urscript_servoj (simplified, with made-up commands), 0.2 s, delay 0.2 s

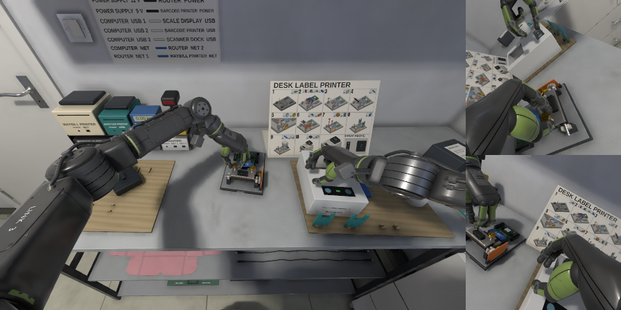R joints 94 77 -103 130 42 -43 74, 462 -230 971, 23 26 -94, 96 8 26, 29, tips 15 25 125, 23 69 125, 6 69 125, -10 40 66, -22 39 59. L joints 77 15 -76 60 105 -69 -57, 550 -8 912, 0 -2 -100, 8 100 -2, 11, tips 18 -32 125, 24 -56 125, 7 -60 125, -10 -42 57, -22 -41 52. Torso joints 407. Base. Head 0 43. Camera 105 -1 1381, 73 0 -69, 0 -100 0
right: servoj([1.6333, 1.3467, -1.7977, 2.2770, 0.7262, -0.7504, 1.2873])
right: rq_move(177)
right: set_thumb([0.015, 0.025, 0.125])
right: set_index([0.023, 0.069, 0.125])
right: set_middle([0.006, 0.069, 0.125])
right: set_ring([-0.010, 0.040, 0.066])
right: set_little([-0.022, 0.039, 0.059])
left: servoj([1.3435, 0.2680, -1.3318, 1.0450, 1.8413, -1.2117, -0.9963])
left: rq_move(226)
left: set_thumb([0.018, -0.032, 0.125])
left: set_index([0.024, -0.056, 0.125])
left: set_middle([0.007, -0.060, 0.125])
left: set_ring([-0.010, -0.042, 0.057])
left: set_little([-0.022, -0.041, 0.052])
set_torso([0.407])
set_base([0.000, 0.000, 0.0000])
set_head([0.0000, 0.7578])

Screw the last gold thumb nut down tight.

right: servoj([1.6335, 1.3486, -1.7972, 2.2808, 0.7243, -0.7520, 1.2892])
right: set_middle([0.006, 0.068, 0.125])
right: set_little([-0.021, 0.039, 0.060])
left: servoj([1.3500, 0.3790, -1.4010, 1.3029, 1.6225, -0.9829, -0.4507])
left: rq_move(189)
left: set_thumb([0.017, -0.026, 0.124])
left: set_index([0.024, -0.066, 0.125])
left: set_middle([0.007, -0.066, 0.126])
left: set_ring([-0.010, -0.041, 0.060])
left: set_little([-0.021, -0.040, 0.053])
set_base([0.000, 0.000, -0.0003])
